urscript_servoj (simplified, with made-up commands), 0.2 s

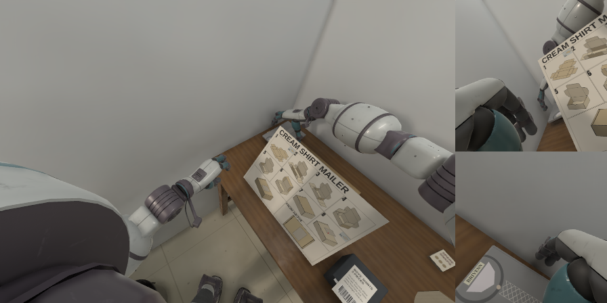R joints 74 26 -87 63 90 -39 -25, 812 -52 59, -1 0 -100, 58 82 -1, 119, tips 21 -27 144, 30 143 146, 6 144 146. L joints -24 28 -8 138 5 -29 14, 417 160 146, 54 -18 -82, -78 26 -57, 37, tips 21 -29 153, 30 -87 154, 6 -87 155. Torso joints 564. Base. Camera 102 24 756, 56 20 -80, 33 -94 0
right: servoj([1.2857, 0.4604, -1.5183, 1.1003, 1.5654, -0.6824, -0.4441])
right: rq_move(0)
right: set_thumb([0.021, -0.027, 0.144])
right: set_index([0.030, 0.143, 0.146])
right: set_middle([0.006, 0.144, 0.146])
left: servoj([-0.4219, 0.4846, -0.1325, 2.4161, 0.0870, -0.5126, 0.2513])
left: rq_move(175)
left: set_thumb([0.021, -0.029, 0.153])
left: set_index([0.030, -0.087, 0.154])
left: set_middle([0.006, -0.087, 0.155])
set_torso([0.564])
set_base([0.000, 0.000, 0.0000])

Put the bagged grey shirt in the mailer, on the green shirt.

right: servoj([1.2661, 0.4420, -1.5286, 1.0607, 1.5812, -0.6502, -0.4805])
right: set_thumb([0.021, -0.028, 0.144])
left: servoj([-0.4229, 0.4838, -0.1314, 2.4195, 0.0856, -0.5112, 0.2507])
left: set_index([0.029, -0.087, 0.154])
set_base([0.000, 0.000, -0.0005])
